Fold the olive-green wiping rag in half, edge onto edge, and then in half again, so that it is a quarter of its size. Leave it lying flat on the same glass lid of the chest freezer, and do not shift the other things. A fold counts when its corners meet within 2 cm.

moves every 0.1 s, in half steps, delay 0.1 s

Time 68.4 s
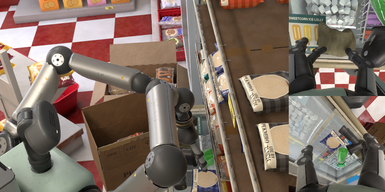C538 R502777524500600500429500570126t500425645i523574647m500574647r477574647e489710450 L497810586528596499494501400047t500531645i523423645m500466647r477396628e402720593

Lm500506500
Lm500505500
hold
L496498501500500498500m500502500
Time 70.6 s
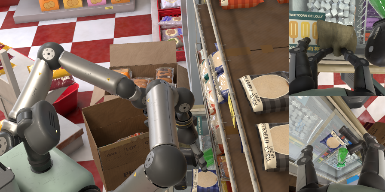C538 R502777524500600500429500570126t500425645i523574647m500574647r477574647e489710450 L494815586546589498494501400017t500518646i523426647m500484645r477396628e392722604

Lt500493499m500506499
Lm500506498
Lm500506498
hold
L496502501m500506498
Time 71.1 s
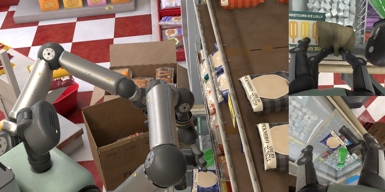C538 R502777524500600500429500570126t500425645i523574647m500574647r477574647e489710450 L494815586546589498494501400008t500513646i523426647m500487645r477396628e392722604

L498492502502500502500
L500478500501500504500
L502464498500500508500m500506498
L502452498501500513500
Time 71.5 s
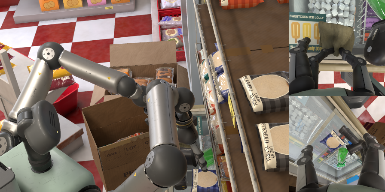C538 R502778524500600500429500570126t500425645i523574647m500574647r477574647e489710450 L494814586545589498494501400008t500513646i523426647m500487644r477396628e392721603

L502448500502500517500m500506498
L502446500501500523500
L502448500502500527500
L500452500503500525500m500506498
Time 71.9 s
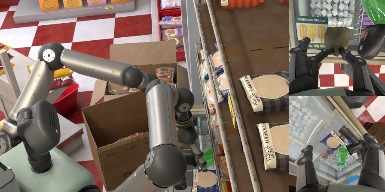C538 R502777524500600500429500570126t500425645i523574647m500574647r477574647e489709450 L495802586530595499494501400008t500513646i523426647m500488645r477396628e396717595

L500468498501500515500
hold
L496498501m500507498
hold
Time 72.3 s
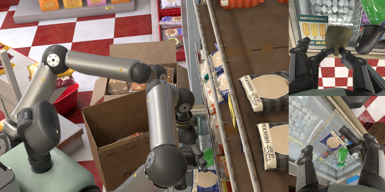C538 R502777524500600500429500570126t500425645i523574647m500574647r477574647e489709450 L495797586521598500493501400007t500513646i523426647m500488645r477396628e401715586

hold
hold
L498498500m500507497
hold
hold
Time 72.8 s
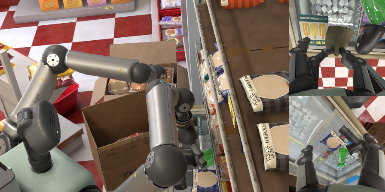C538 R502777524500600500429500570126t500425645i523574647m500574647r477574647e489710450 L495797586521598500493501400007t500513646i523426647m500489645r477396628e401715586

hold
L500512498
L505526495
L506532493
L505530495
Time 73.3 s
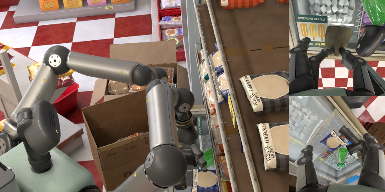C538 R502777524500600500429500570126t500425645i523574647m500574647r477574647e489710450 L496799585521598500494501400007t500513646i523426647m500489645r477396628e402716587

L507526504
L508524512
L508520520
L507516524
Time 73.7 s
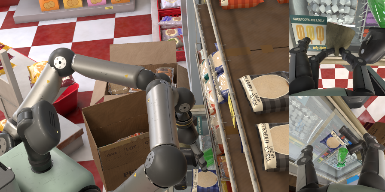C538 R502777524500600500429500570126t500425645i523574647m500574647r477574647e489709450 L498806587521598500493501400007t500513646i523426647m500489645r477396628e405719588

L504514519
L501512513
L499506506
hold
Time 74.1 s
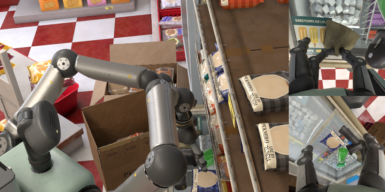C538 R502777524500600500429500570126t500425645i523574647m500574647r477574647e489709450 L500810590521598500493501400007t500513646i523426647m500489645r477396628e407722589

hold
Lt500503499m500494502
hold
hold
hold
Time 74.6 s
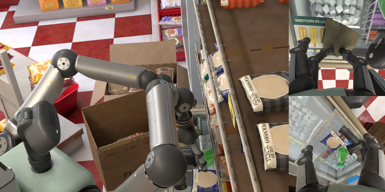C538 R502777524500600500429500570126t500425645i523574647m500574647r477574647e489710450 L500810590521598500493501400014t500515646i523426647m500484646r477396628e407722590

hold
Lm500499500
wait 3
L489498502
L485498501
L487498501
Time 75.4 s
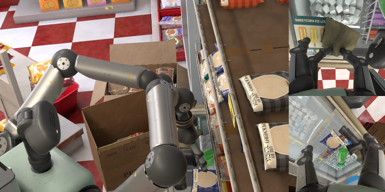C538 R502777524500600500429500570126t500425645i523574647m500574647r477574647e489710450 L499810591521598500493501400016t500516645i523426647m500482647r477396628e406722590

hold
hold
hold
Lt500506500m500496500
hold
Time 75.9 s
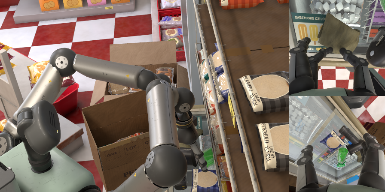C538 R502777524500600500429500570126t500425645i523574647m500574647r477574647e489710450 L498810591521598500493501400016t500516645i523426647m500482647r477396628e405721591

Lt500506500m500495500
Lt500507500m500496500
Lm500497500
hold
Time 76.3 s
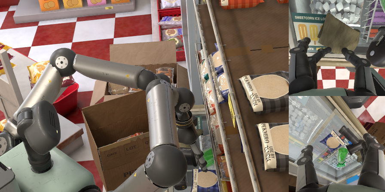C538 R502777524500600500429500570126t500425645i523574647m500574647r477574647e489710450 L498810591521598500494501400026t500521645i523426647m500478647r477396628e405721591

hold
hold
hold
L495500503497512493500
L491502504495524485500
